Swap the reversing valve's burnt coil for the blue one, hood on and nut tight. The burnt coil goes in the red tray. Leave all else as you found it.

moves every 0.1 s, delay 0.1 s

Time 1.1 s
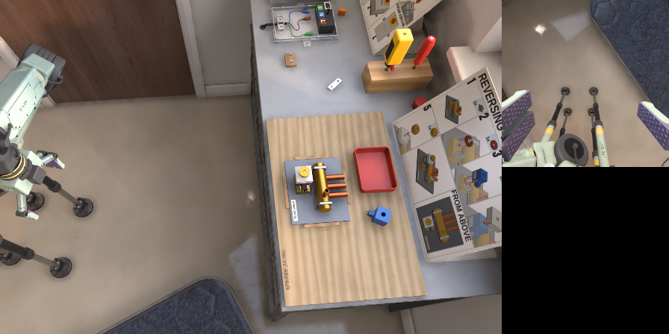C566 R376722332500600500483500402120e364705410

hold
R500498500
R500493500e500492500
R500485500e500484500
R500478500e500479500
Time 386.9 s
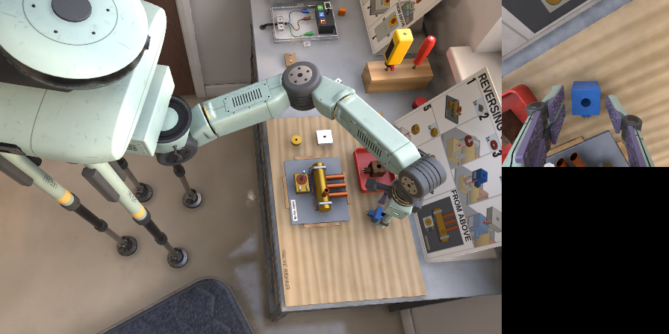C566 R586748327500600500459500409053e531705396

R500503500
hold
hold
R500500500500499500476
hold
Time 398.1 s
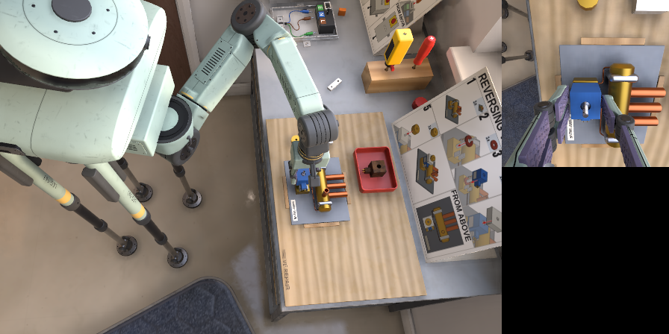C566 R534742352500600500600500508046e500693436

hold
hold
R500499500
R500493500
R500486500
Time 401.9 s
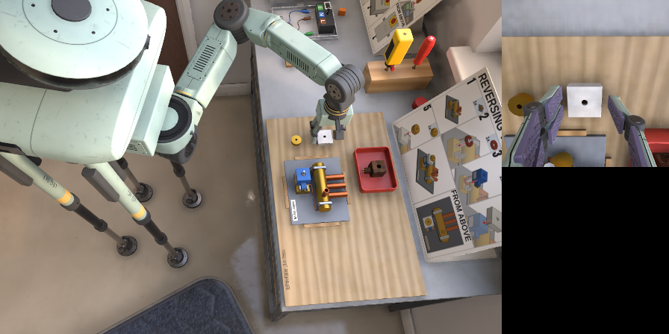C566 R553752388500600500600500507058e488704449

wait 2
R500500500
hold
R500500500500500500481
hold
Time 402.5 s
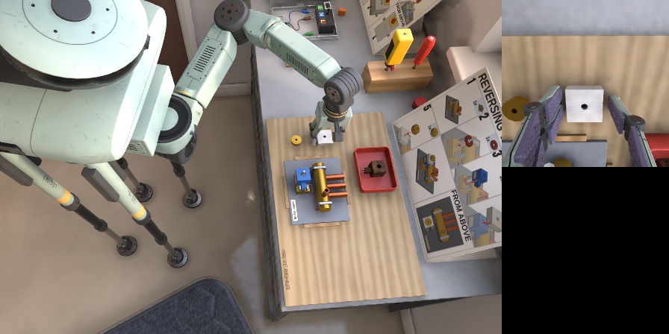C566 R553754388500600500600500507058e487706449

hold
hold
hold
hold
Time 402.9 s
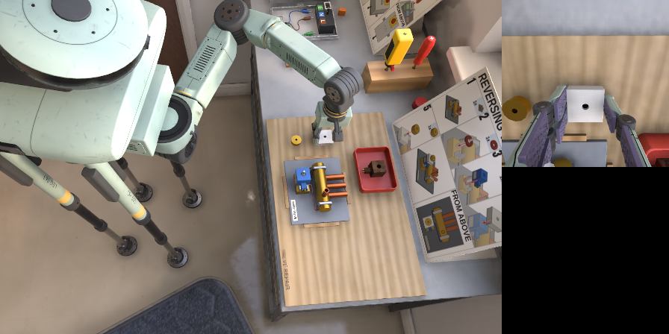C566 R553754388500600500600500507043e487706449

hold
R500500500500500500494
hold
hold
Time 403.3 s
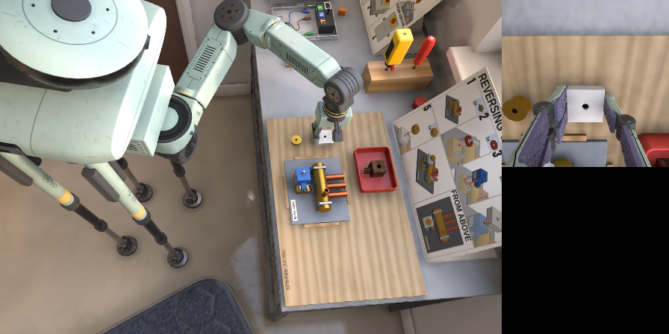C566 R553754388500600500600500507043e487706449

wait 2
R500493500
R500486499
R501482499
R500481499
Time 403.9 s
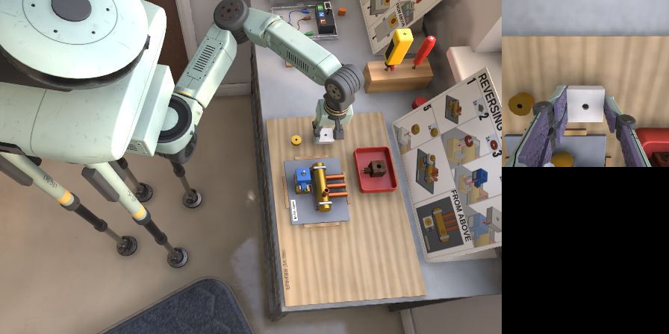C566 R553750388500600500600500507043e487704449

R496478493
R491475486500499500500
R488470481
R488470480
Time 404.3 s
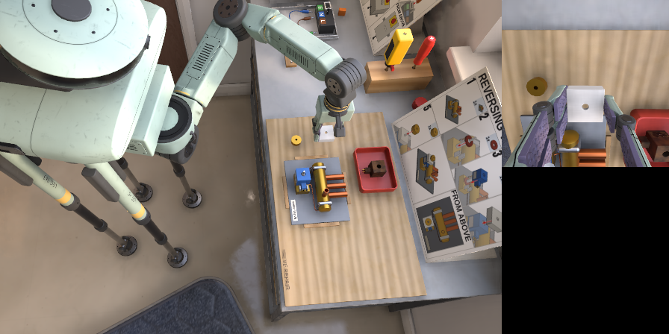C566 R551740384500600500600500508043e488699447

R487477477
R485486472
R483490470
R483490469
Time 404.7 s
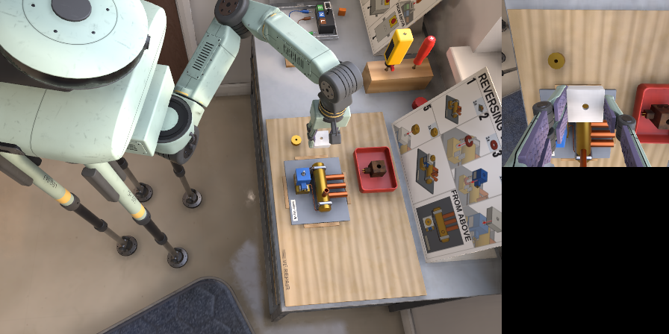C566 R545732373500600500600500508043e490693443

R484489471
R485489472
R488495477
R492502482
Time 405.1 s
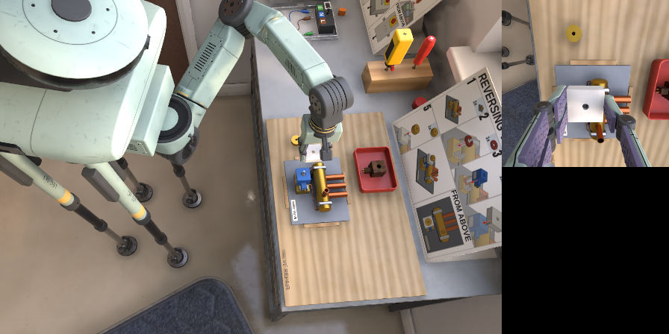C566 R538727361500600500600499508043e493687438

R493505485
R494505485e510504494
R494505485e515511494
R494505486
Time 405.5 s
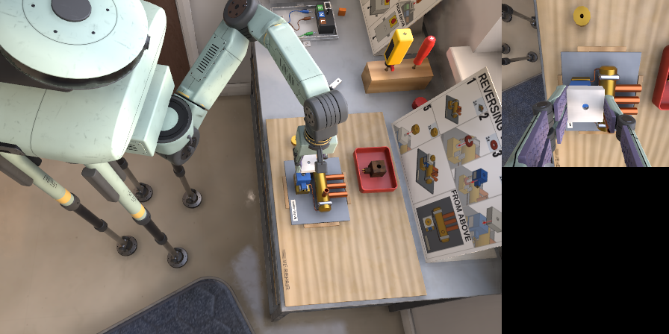C566 R535729355500600500600500508043e496686435

R496503491
hold
hold
R500500500
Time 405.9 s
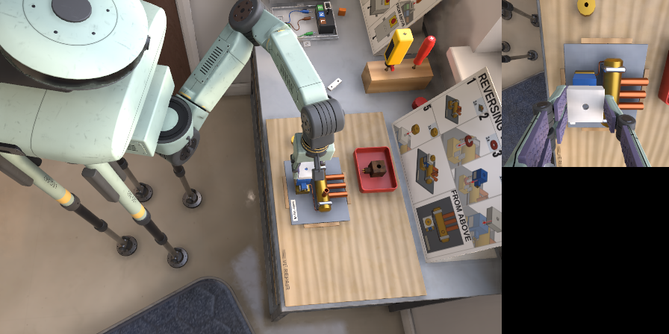C566 R534730352500600500600500508043e500688433

hold
R499501501
R498504502
R498505503
R499505502
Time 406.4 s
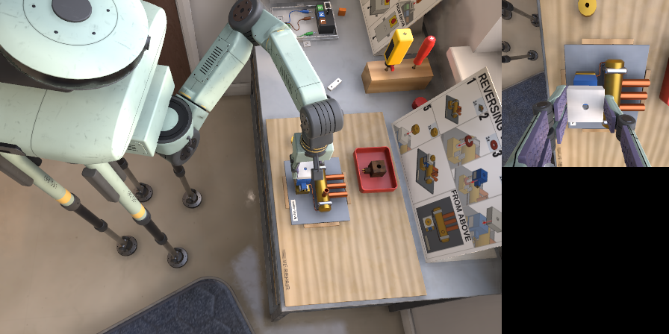C566 R534731352500600500600500508043e499689434

R500504502
R500504501
R500505500
R500505500
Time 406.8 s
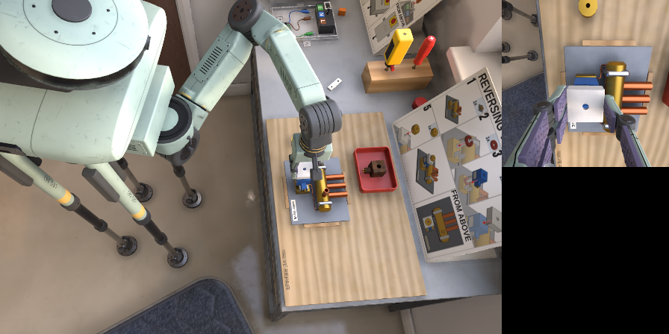C566 R533733353500600500600500508043e499690434

R500505500
R500504499
R500503499
hold
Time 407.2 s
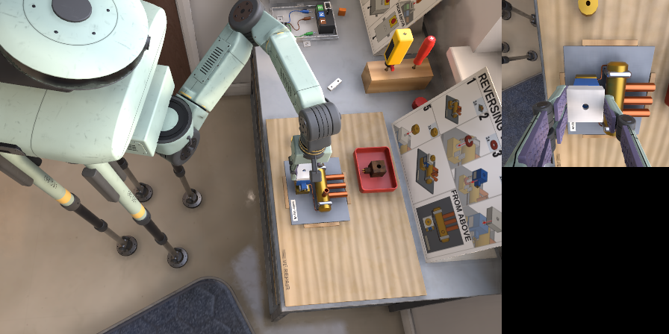C566 R533735353500600500600500508043e499690435

hold
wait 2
R501500501
R501501501
R501503501
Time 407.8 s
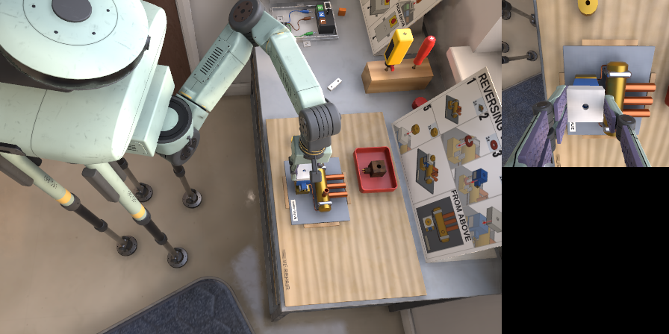C566 R534735353500600500600500508043e499691435

R500504500
R500503500
R500503500
R500503500
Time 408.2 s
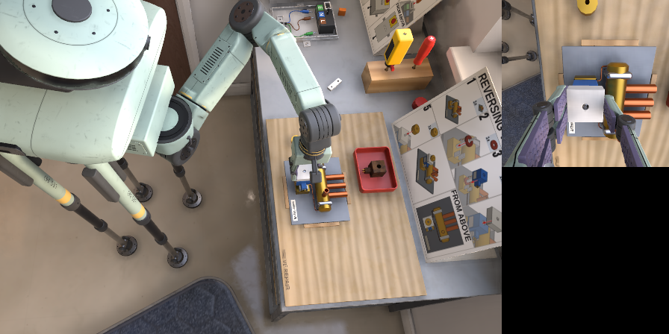C566 R534737353500600500600500508043e499691435

R500504500
R500503500
R500503501
R500503501
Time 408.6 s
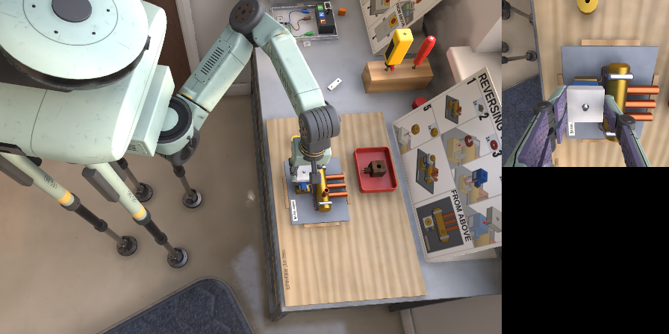C566 R534738353500600500600500508043e500692435

R500503500
R499503500500500501500
R499503500
R500502500
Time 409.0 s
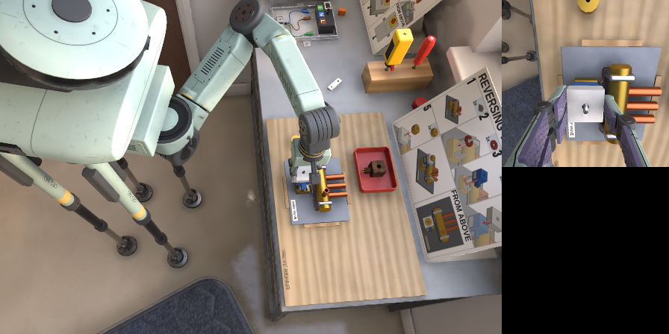C566 R534739353499600500600501508043e500692435

R500502500
R500502500
R500502500
R500502500
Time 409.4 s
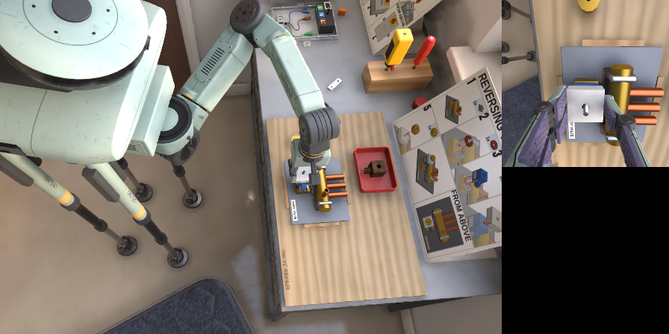C566 R534740353499600500600501508043e500693436

R500502500
R500503500
R500500500
hold
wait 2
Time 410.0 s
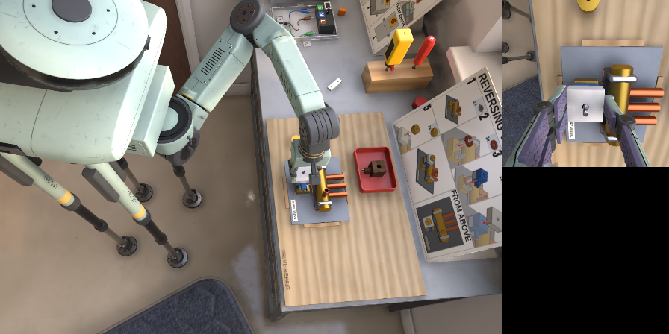C566 R534740353499600500600501508043e500693436

hold
hold
R500500500500500500514
hold
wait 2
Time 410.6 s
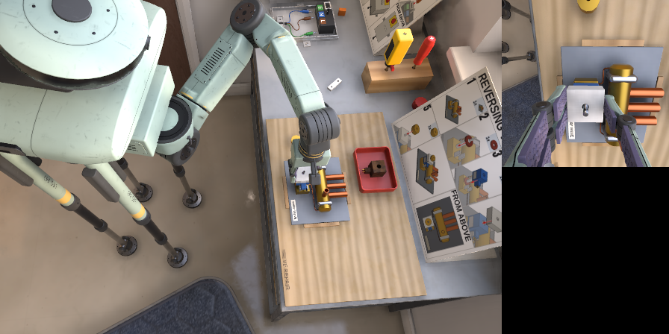C566 R534740353499600500600501508047e500693436

hold
hold
hold
R500496500
R500490500
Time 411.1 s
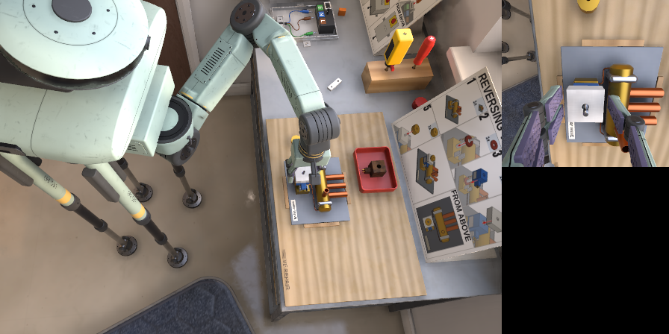C566 R534740353499600500600501508057e500693436

R500485500
R500484500
R500483500
R500483500
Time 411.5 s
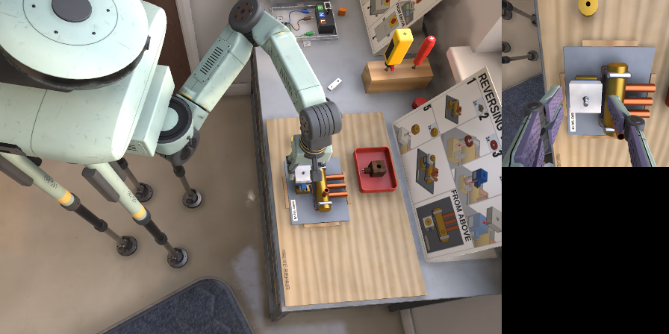C566 R534734353499600500600501508057e499691435

R500487500
R500494499
hold
hold
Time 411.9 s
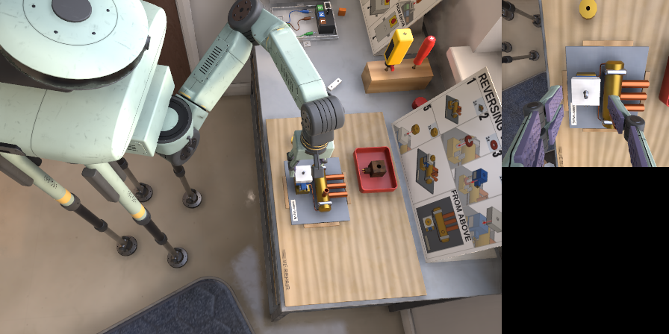C566 R534730353499600500600501508057e499689434

R500500502500500500486
R500499508
R499498516500500499500
R499498520
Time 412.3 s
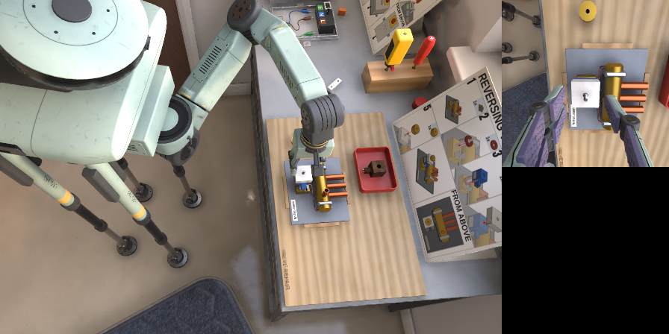C566 R534730355499600500600501508046e498689435

R499499521
R499505528
R499512537
R498516542
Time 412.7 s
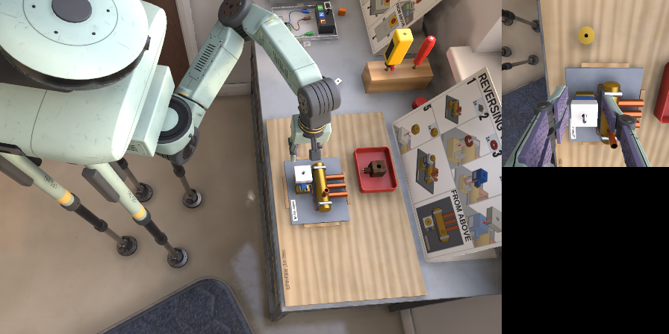C566 R533731365500600500600500508043e492693441

R497518540e467513523
R497521531e467503517
R497523521
R498525515
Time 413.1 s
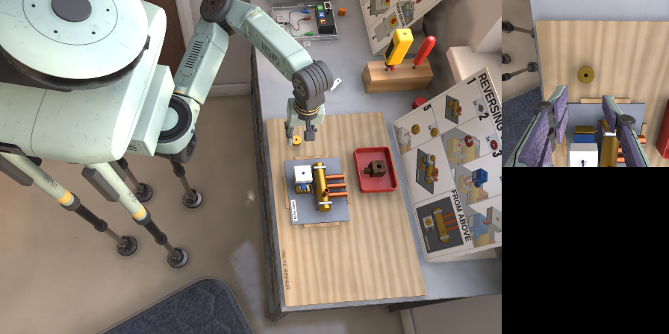C566 R532739380500600499600500508043e480698450

R499524514
R500516509
R500506503
hold
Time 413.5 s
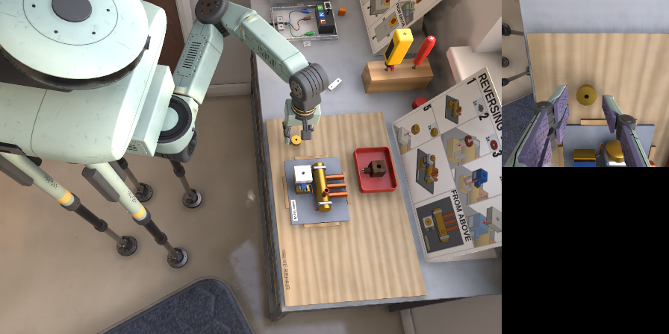C566 R531747385500600500600500508043e475704453

hold
R500504500500503500500
R501508500500506500500
R501511500500508500500
R501511500500508500500
